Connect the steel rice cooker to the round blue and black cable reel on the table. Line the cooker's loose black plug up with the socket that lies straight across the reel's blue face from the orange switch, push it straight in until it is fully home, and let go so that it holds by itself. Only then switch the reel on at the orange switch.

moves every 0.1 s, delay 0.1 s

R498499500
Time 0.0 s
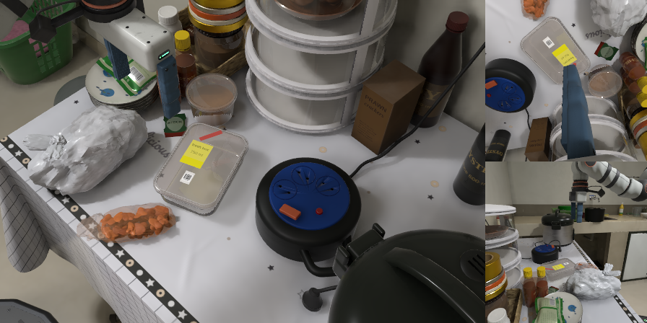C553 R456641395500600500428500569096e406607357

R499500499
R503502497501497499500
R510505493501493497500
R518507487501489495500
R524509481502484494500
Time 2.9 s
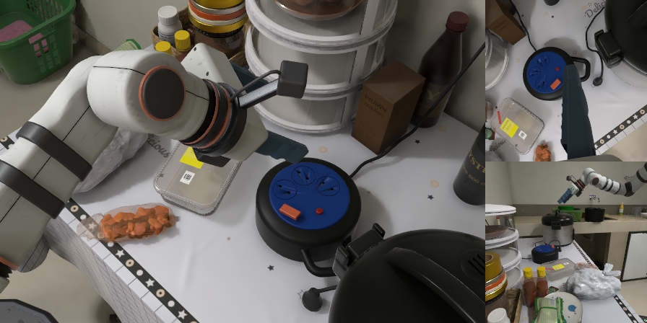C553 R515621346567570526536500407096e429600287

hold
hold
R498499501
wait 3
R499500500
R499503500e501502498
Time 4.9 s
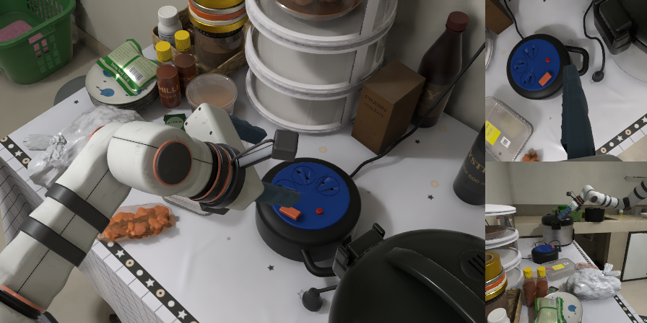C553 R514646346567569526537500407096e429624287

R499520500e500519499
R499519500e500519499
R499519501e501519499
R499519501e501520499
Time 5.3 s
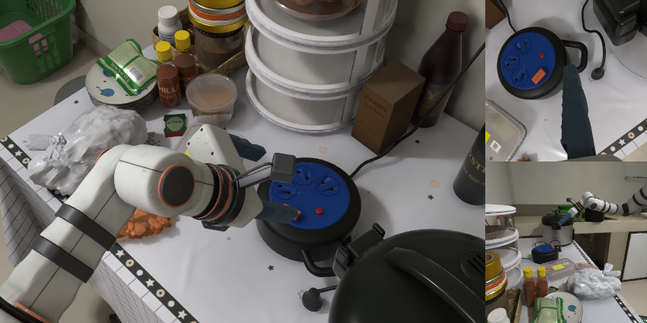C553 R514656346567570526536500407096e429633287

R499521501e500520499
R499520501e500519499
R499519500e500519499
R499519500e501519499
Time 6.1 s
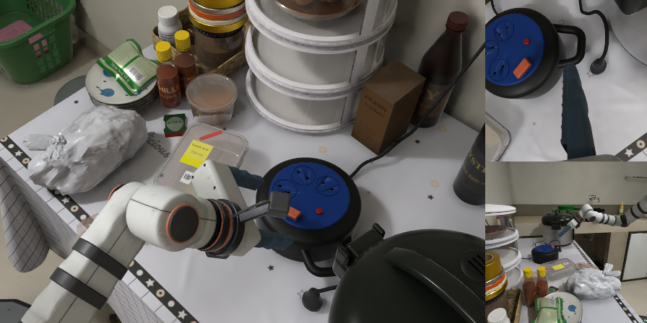C553 R514674346567570526536500407096e429651287

R499519500e501519499
R499521501e500520499
R499520501e501520499
R500516500e502517498
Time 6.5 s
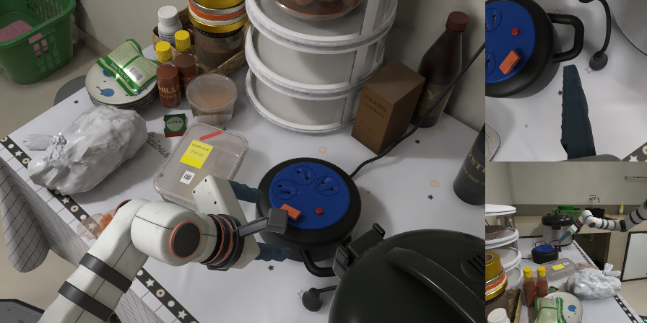C553 R514682346567570526537500407096e429660287

R500511500e503513497
R499506501e502508498
R499503501
hold
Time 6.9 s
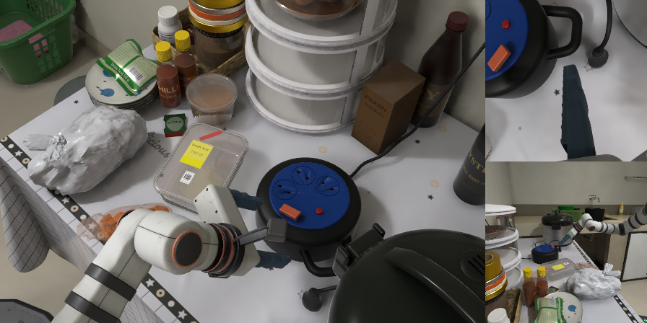C553 R514686346567570526536500407096e430665287

hold
hold
R501508494501500499460
R504518488501500497460
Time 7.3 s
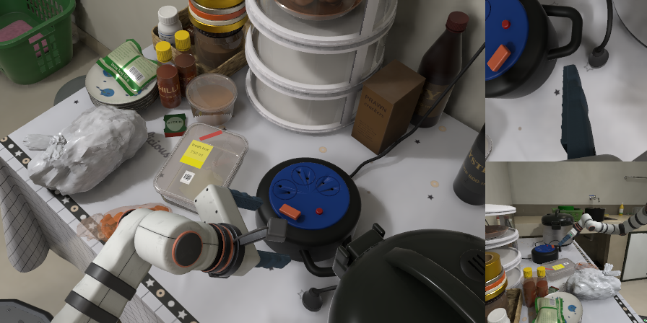C553 R515687345567569526536500407096e429664285

R506524484501499496460
R507525483502499496500
R510524483502500496471
R513522483501500496500
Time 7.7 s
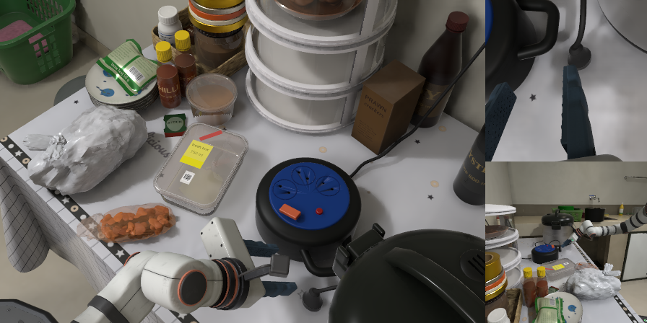C553 R519699337571564529537501407049e426663280

R514518486501500497500
R512513491501500497500
R506507496
hold
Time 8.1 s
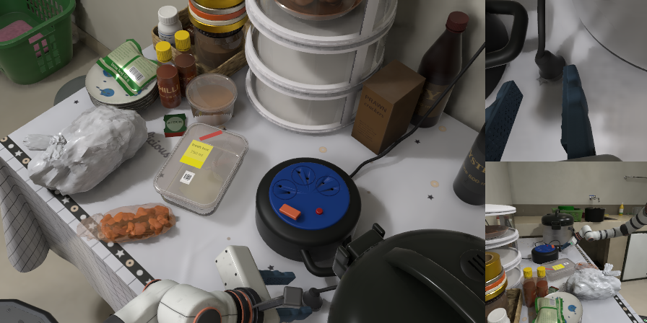C553 R524704333573561529537500407049e425666283

R499499500
hold
R501500500
R507505502
R513510506
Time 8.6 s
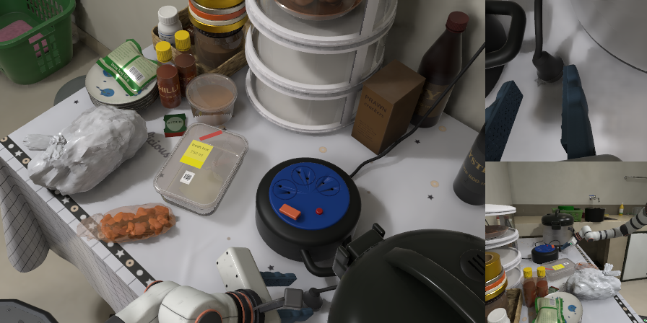C553 R525705333573561529537500407049e425668285

R515512509
R513511510
R507506507
hold
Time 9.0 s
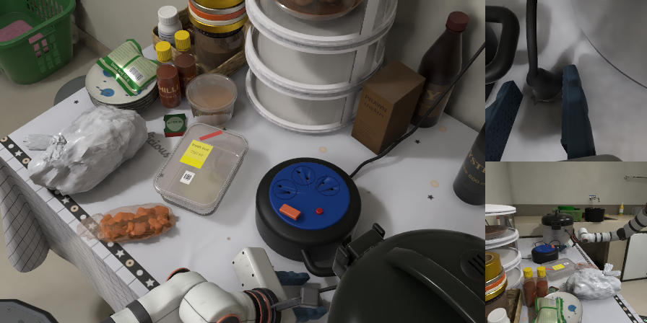C553 R531710337573561529537500407049e427672296

hold
R499499500500500500471
R499499501
hold
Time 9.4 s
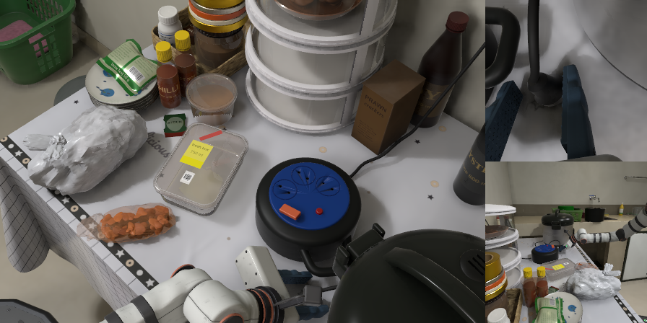C553 R531709337573561529537500407033e427672296

hold
hold
hold
R495489499
R491477497
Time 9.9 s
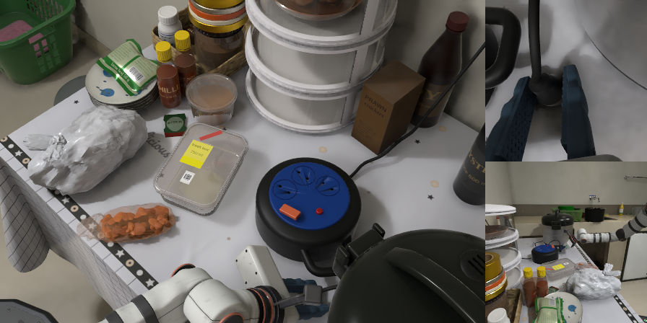C553 R531709337573562529537500407032e427672294

R489466497
R490460501
R499459510
R509462518
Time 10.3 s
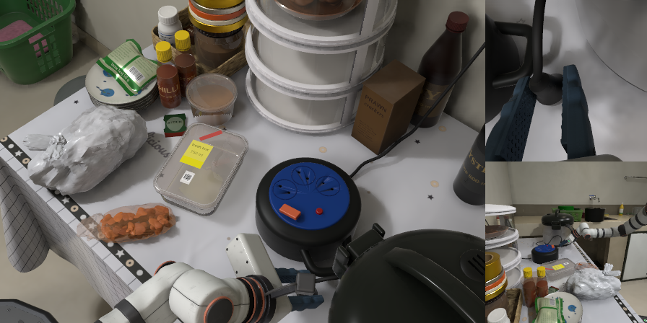C553 R527694337573561529537500407032e429664286

R513467526
R513474532
R511483538
R508492543500501499500
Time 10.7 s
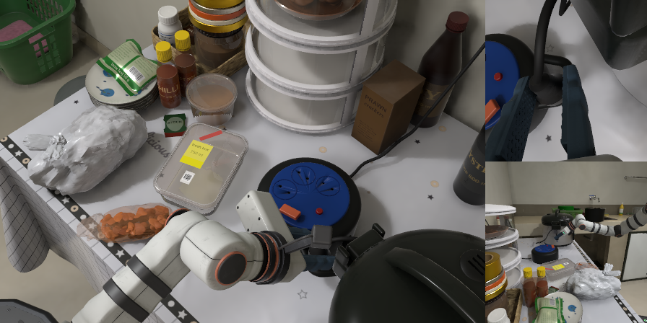C553 R533682349573562529537500407032e435668307

R506497545
R505498544
R504498538
R503498530
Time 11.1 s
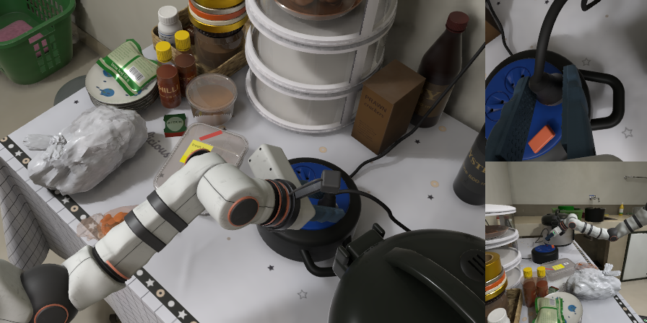C553 R536681369573562528536500407032e436665329

R500498517
hold
hold
hold
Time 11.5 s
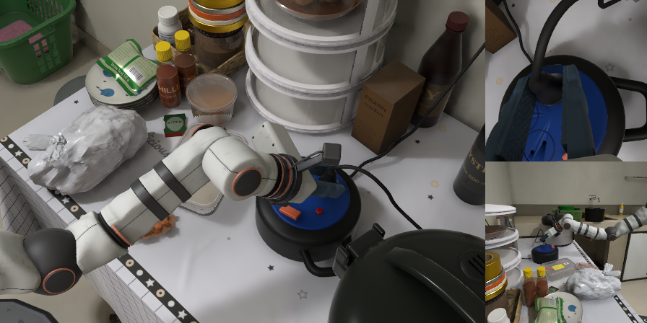C553 R537680374573561529536500407032e436664333

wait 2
R499499500
hold
R500500505
R502502515
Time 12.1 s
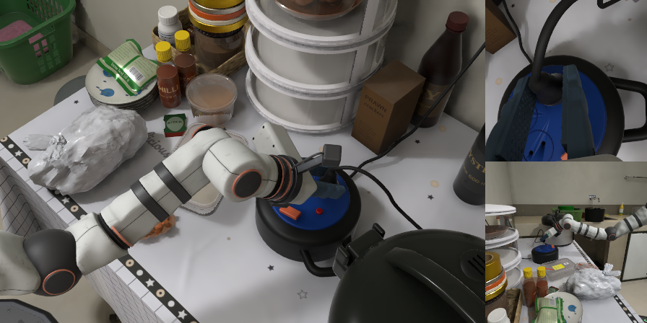C553 R537681375573562529536500407032e436663334

R502505520
R501509515
R500511507
R499511502
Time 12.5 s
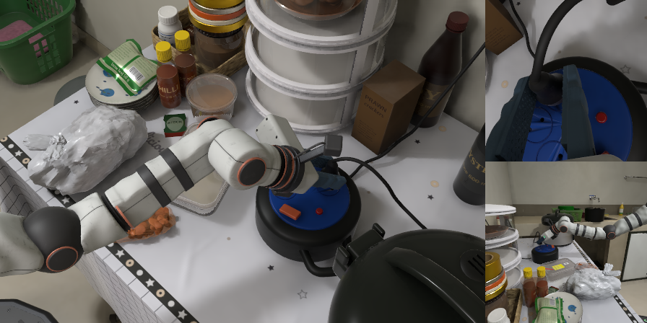C553 R539685381573562528536500407032e436660340

R498510500500500500500
R498509500
R498507500
R498506500
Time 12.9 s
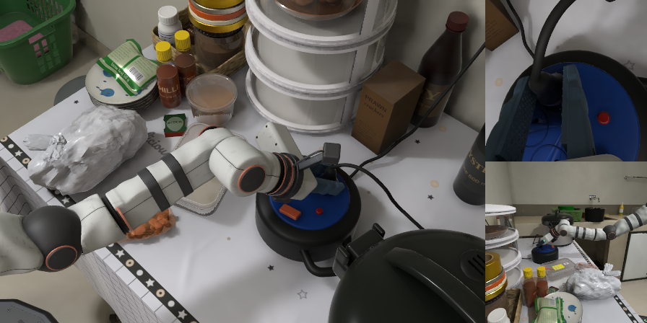C553 R538689381573562528536500407032e435660340

R499505499
R498505499
hold
R498502499
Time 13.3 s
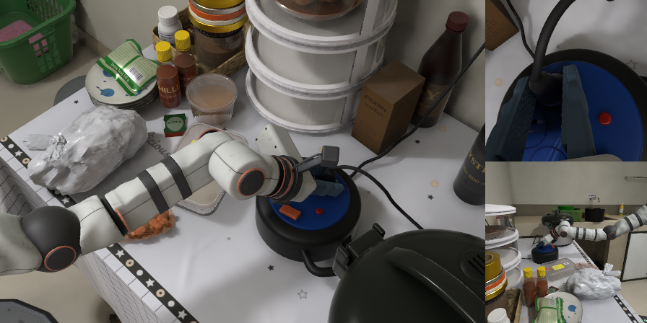C553 R539690381574561529536501407032e435661340

R498500499
R498498499
R498496499
hold
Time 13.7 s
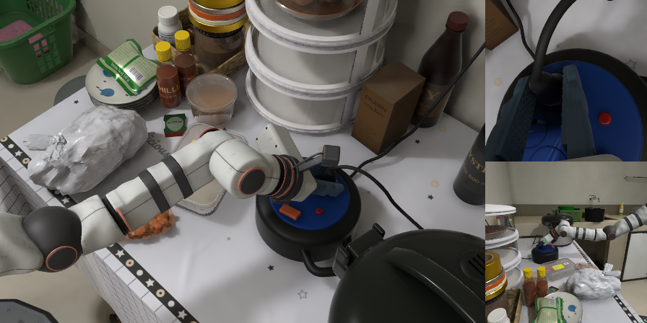C553 R539690381573562528536500407032e435661340

hold
R499498499500500499515
R499499499500500499517
hold
R498499497
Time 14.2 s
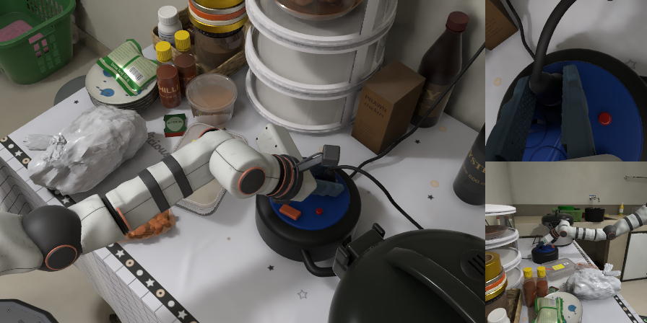C553 R539690381574561528536500407043e435660340

R491493495
R482486492499500501500
R474484486498501504500
R470487482498501507500
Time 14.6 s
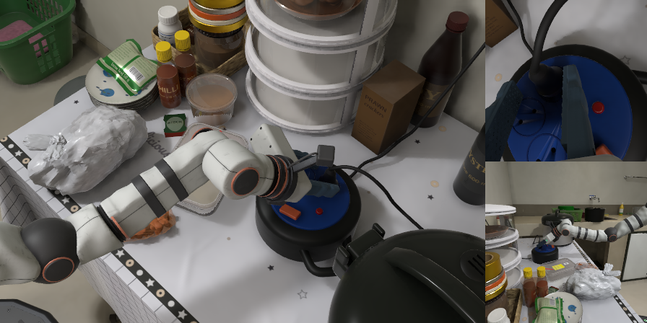C553 R534686378573563528536500407049e433667335

R471493482497500508500
R475499484497500508500
R485506490498500505500
R494511497499500503500
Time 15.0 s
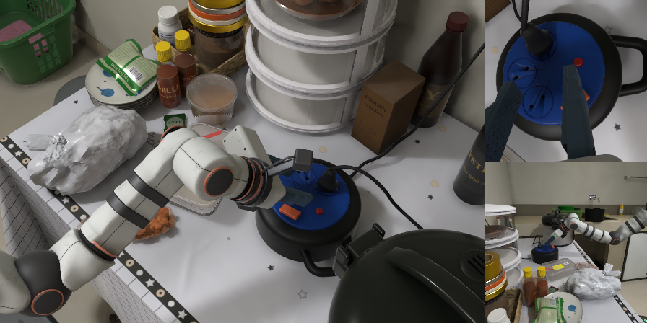C553 R522685370566571526536500407049e431672327

R498511500
R498509500
R498507500
R499505500
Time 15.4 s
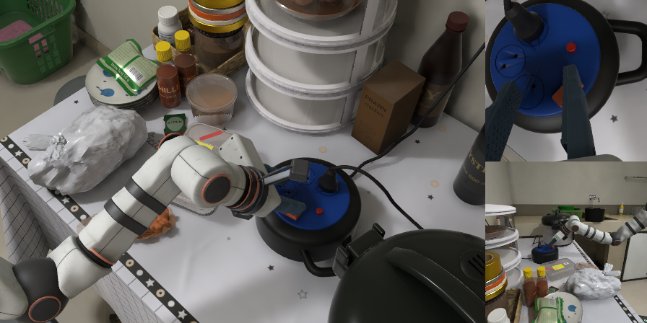C553 R522689370565572525536500407049e430672327

R498504500
hold
hold
R498489500500500500504
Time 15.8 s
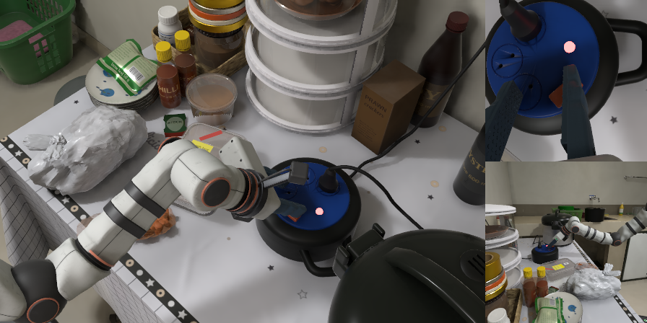C553 R522689370565571525536500407049e430673327

R497474499500500500525
R492460497
R485456495500500500536
R484459494
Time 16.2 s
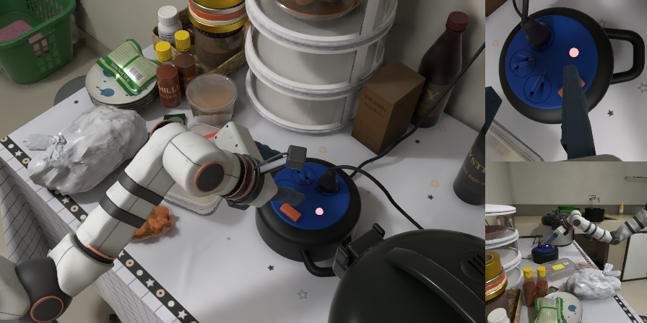C553 R519675369566571525536500407090e432670326

R486466494
R491480497
R496493499
R499498500
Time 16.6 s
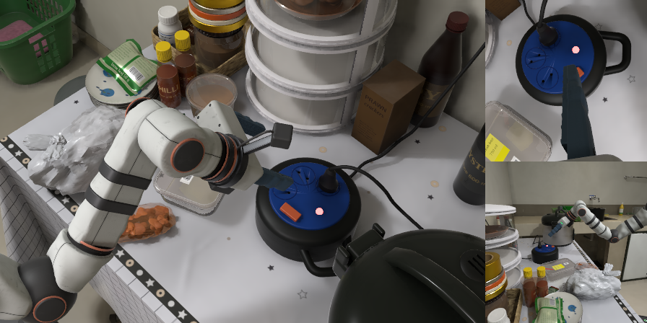C553 R515666367565571525536500407096e434669326

hold
hold
hold
hold
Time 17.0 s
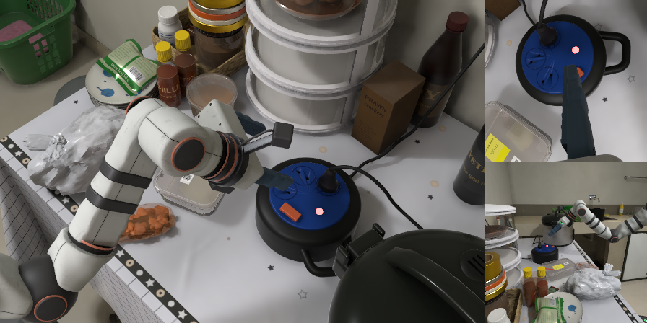C553 R515665367565571525536500407096e434668326

hold
hold
hold
hold
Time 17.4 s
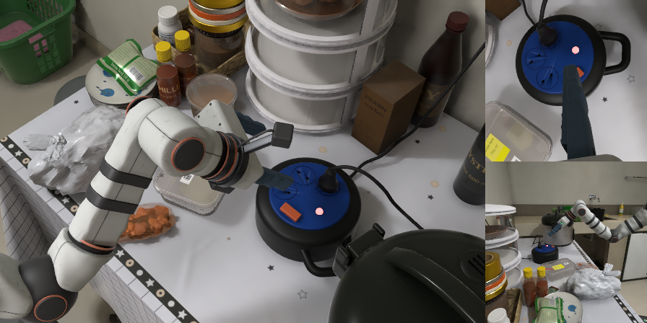C553 R515665367565571525536500407096e434668326

hold
